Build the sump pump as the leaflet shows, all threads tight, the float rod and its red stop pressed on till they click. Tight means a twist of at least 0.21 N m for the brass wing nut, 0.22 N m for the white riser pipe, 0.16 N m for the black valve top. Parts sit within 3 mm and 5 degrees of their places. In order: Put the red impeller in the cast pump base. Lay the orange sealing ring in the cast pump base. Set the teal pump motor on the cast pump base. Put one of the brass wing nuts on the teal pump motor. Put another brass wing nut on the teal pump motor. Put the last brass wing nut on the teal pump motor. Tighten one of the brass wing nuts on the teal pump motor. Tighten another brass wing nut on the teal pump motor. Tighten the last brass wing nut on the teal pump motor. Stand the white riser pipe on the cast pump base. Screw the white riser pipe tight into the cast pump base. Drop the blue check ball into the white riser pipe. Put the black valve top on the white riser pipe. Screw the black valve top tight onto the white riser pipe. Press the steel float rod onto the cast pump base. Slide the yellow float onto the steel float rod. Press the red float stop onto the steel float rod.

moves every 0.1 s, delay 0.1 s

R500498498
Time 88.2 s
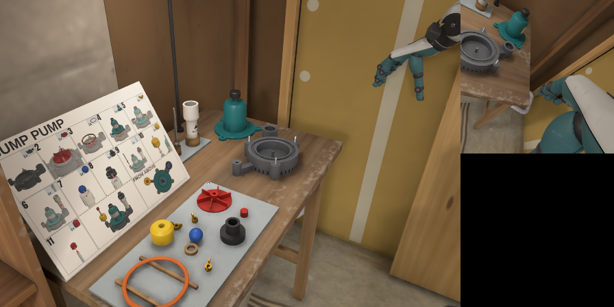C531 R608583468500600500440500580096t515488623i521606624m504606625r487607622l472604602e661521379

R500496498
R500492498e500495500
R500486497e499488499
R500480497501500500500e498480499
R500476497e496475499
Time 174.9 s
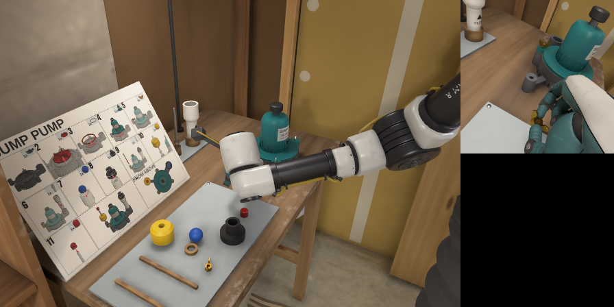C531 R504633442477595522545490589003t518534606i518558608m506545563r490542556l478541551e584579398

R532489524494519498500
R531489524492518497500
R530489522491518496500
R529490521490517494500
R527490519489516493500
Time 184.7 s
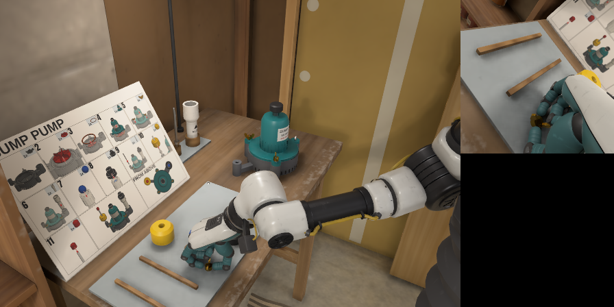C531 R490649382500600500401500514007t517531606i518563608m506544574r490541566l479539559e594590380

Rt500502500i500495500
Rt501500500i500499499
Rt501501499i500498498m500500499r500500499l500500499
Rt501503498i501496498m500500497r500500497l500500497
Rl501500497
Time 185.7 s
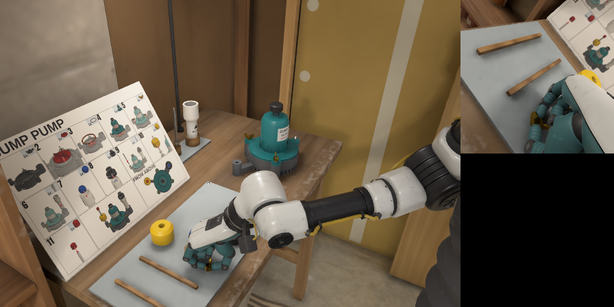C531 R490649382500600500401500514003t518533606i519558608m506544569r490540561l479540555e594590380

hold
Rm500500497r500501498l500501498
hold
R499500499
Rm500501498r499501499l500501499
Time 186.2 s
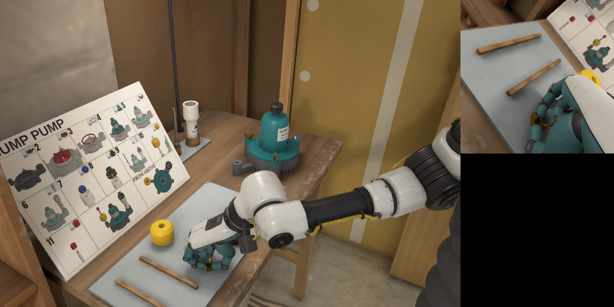C531 R490649382500600500401500514003t517534606i519558608m506544564r491541558l479541552e594590380

hold
hold
R500489500r500501499
R500479502500499501500
R499469511503496504500
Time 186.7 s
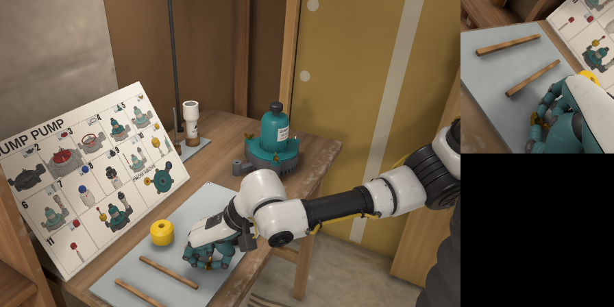C531 R490647382500600500401500514003t517534606i519558608m506545563r490542556l478541551e594589381

R500468521505493507500
R500467529507491509500
R500467532507491511500
R500469531507491511500
R500471528506491510500
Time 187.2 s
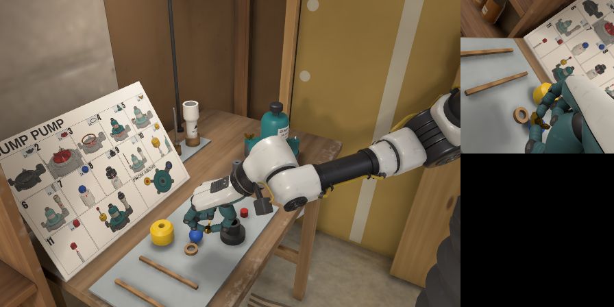C531 R489632394485599508401485500003t517534606i519558608m506545563r490543556l478541551e599580399

R500476523505492508500
R499481517504494506500
R499490509503497504500
hold
R500499499
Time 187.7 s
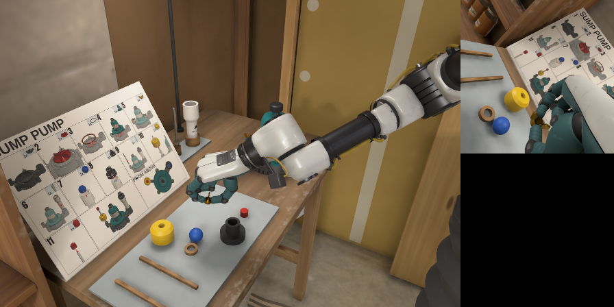C531 R489623404473595513404475489003t517534606i519558608m506545563r490543556l478541551e601563417

hold
hold
B501500497
B504500489
B508500477
B512499465
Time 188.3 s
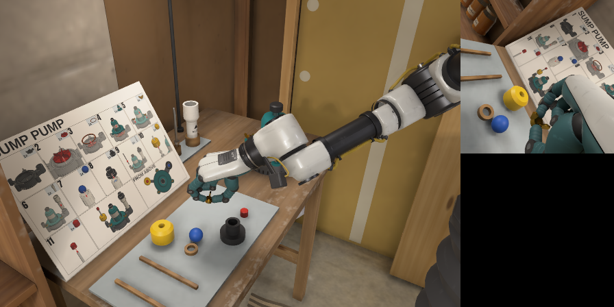C531 R490623405473595514404474490003t517534606i519558608m506545563r490543556l478541551e602563416

B516499454
B519499442
B522499433
B525498427
B527497422
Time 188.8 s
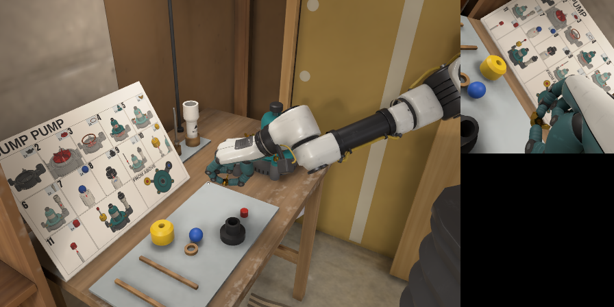C531 R500623423476595518404474507003t517534606i519558608m506545563r490543556l478541551e612563414

B527497420
B527498419
B527498420
B526498424
B524498428
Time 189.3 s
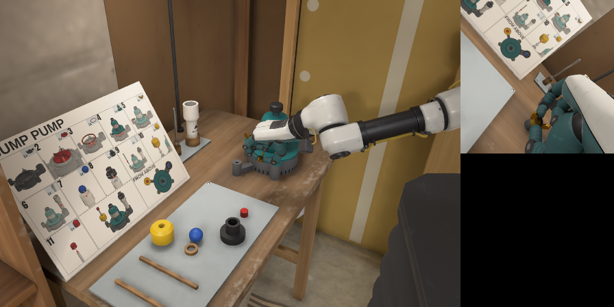C531 R523623448482595524410475534003t517534606i519558608m506545563r490543556l478541551e628563408

B521498436
B518498445
B515499455
B512500466
B508500479
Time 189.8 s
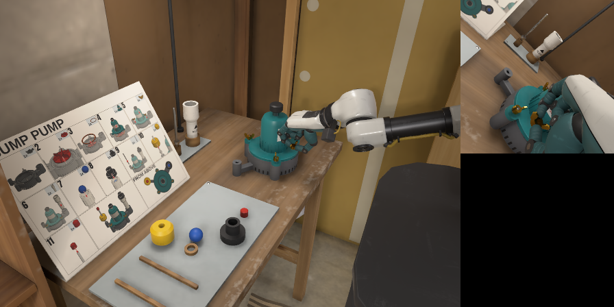C531 R545623462488595527419475553003t517534606i519558608m506545563r490543556l478541551e639563400

B503500490
hold
hold
hold
hold
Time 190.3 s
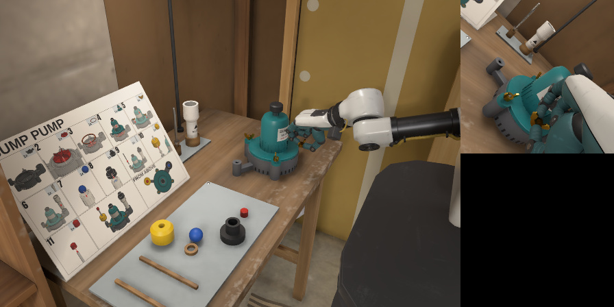C531 R550623464489595528421474556003t517534606i519558608m506545563r490543556l478541551e641563398

hold
R499487502
R501477507500501498500
R506478522500503495500
R511491538499506493500
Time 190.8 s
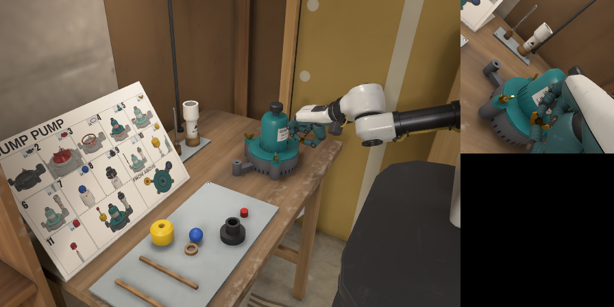C531 R550619465490595528421475556003t517534606i519558608m506545563r490542556l478541551e643557402

R514500550498506491500
R515504552496505490500
R513505549491502491500
R508504542487499493500
R497501530486494498500
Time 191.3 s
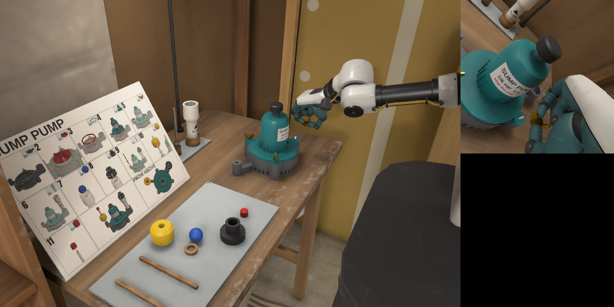C531 R557619487506597522424490564003t517534606i519558608m506545563r490543556l478541551e634556411

R488498518486491502500
R484504508489490505500
R485514503492491505500
R490523499496494504500
R495523498
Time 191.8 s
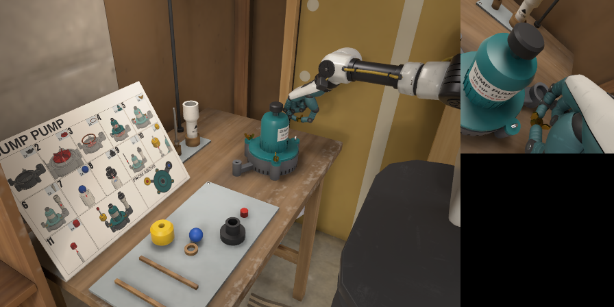C531 R553622496502600501416501554003t517534606i519558608m506545563r490543556l478541551e616561417

R499515498
R500505499
hold
hold
hold
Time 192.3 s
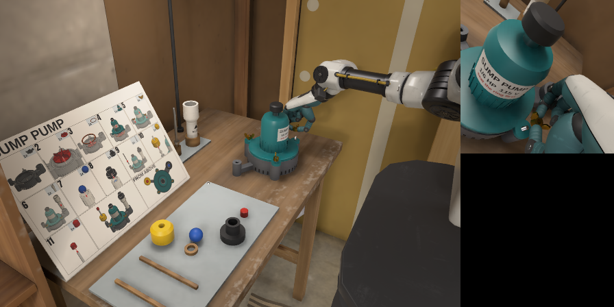C531 R552629496500600500415500552003t517534606i519558608m506545563r490543556l478541551e611564416

hold
R501498498
R502497498
hold
R500497499
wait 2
R500501498505500500500
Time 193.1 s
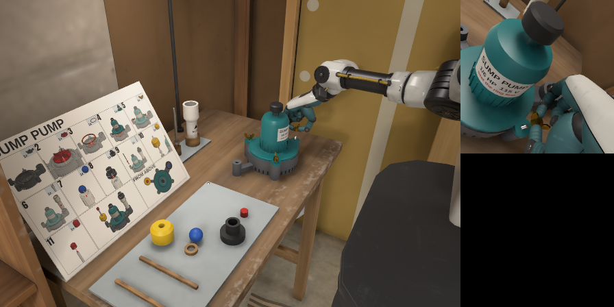C531 R552629496500600500415500552003t517534606i519558608m506545563r490543556l478541551e611564416

R500504497509500500500
R500506496510500500500
R499505497508500500500
R499505497505500500500
R499505498
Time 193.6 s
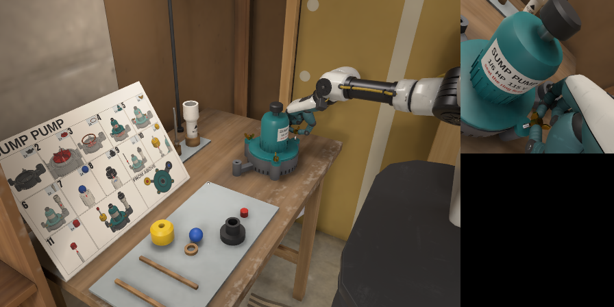C531 R552631496500599511415494552003t517534606i519558608m506545563r490543556l478541551e615566413

R500505499501500500500
R499504499
R500504499
R500504499
hold
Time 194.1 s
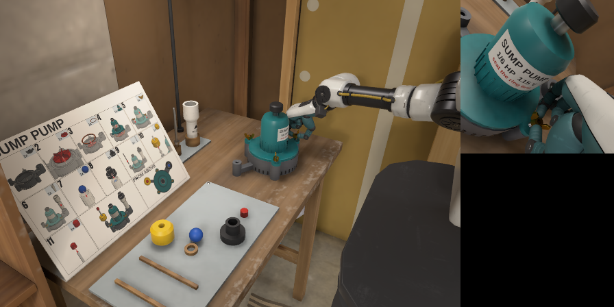C531 R552634496500599513415493551003t517534606i519558608m506545563r490543556l478541551e613568411

R499500498
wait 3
Rt501503499i500496498
Rt500501499i500499499
Rt500499500i500501500
Rt500497500i500503500
Rt500495500i500505500
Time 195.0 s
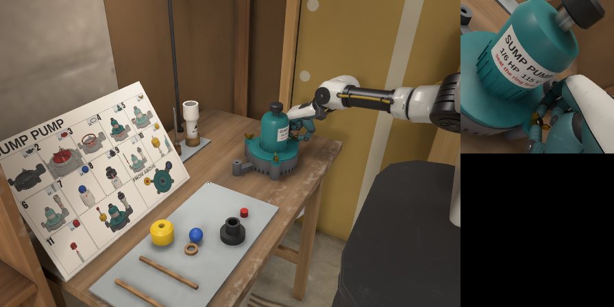C531 R552636496500599513415493551004t517533606i518559608m506545563r490543556l478541551e613569411

Rt500492502i499507500m500499505r500500503l500500503
R500498499t500496500m500499506r500499504l500499503
Rt500499499m500500506r500498507l501498506
R500496499t500502499m500500506
R501487500m500499505r500501503l500500503
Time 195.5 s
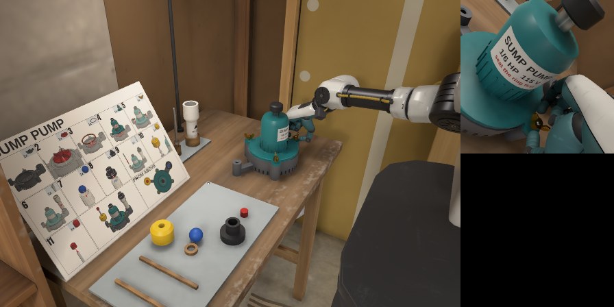C531 R552635496500599513415493551015t517526607i518567608m506544569r490541561l478540555e613568411

R503477502500500501500i500500499r500500502l500500502
R510473510499500502500m500500502
R518477519498500503500
R520482523498500504500r500500501l500500501
R516486519
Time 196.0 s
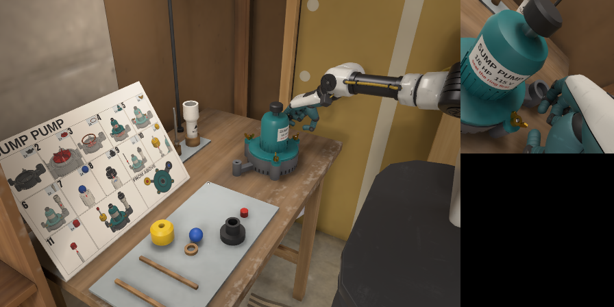C531 R556627500498599512415492552013t517528606i518567607m506544574r490541565l479539559e617562415

R509491510499500502500
hold
hold
hold
hold
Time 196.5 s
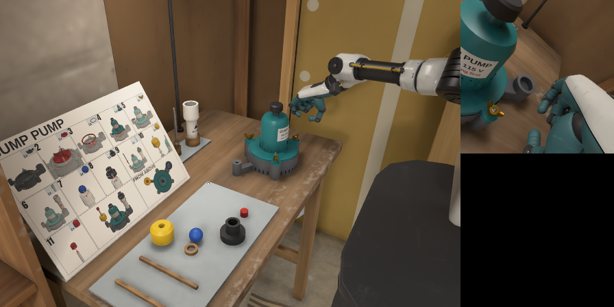C531 R560624506494599511415489552013t517528606i518567607m506544574r490541566l478539560e617558419

hold
hold
R500499498
hold
R500499498
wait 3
